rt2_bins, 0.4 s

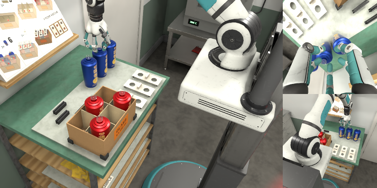R 678 -84 245, 0 0 -100, 100 0 0, 50, tips 0 -33 146, 32 -10 147, 19 27 147, -19 27 147, -32 -10 147. Base. Camera 42 810 967, 28 -67 -69, -89 -44 6

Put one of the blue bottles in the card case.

0 151 87 123 128 128 128 173 128 128 128 128 128 128 128 128 128 128 128 128 128 128 128 128 128 128
